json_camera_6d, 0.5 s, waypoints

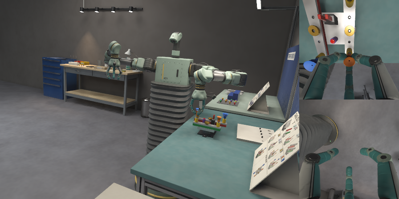R -286 -177 1751, -7 97 23, -94 -15 32, 63, tips 0 -39 147, 34 20 147, -34 20 147. L 307 84 1395, -5 98 21, 6 21 -98, 15, tips 0 16 145, 13 -8 145, -13 -7 144. Base. Camera 513, 7 -97 -23
{"right": {"position": [-0.286, -0.177, 1.751], "rotation": [-0.347, 0.188, -0.919, -0.935, -0.145, 0.323], "gripper": 0.063, "thumb": [0.000, -0.039, 0.147], "index": [0.034, 0.020, 0.147], "middle": [-0.034, 0.020, 0.147]}, "left": {"position": [0.307, 0.084, 1.395], "rotation": [0.997, 0.035, 0.065, 0.056, 0.214, -0.975], "gripper": 0.015, "thumb": [0.000, 0.016, 0.145], "index": [0.013, -0.008, 0.145], "middle": [-0.013, -0.007, 0.144]}, "base": [0.000, 0.000, 0.000]}

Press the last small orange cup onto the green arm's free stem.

{"right": {"position": [-0.286, -0.177, 1.751], "rotation": [-0.347, 0.188, -0.919, -0.935, -0.145, 0.323], "gripper": 0.062, "thumb": [0.000, -0.040, 0.147], "index": [0.034, 0.020, 0.147], "middle": [-0.034, 0.019, 0.147]}, "left": {"position": [0.306, 0.095, 1.398], "rotation": [0.997, 0.035, 0.065, 0.056, 0.213, -0.975], "gripper": 0.000, "thumb": [0.000, -0.004, 0.134], "index": [-0.007, 0.009, 0.129], "middle": [0.009, 0.005, 0.130]}, "base": [0.000, 0.000, 0.000]}
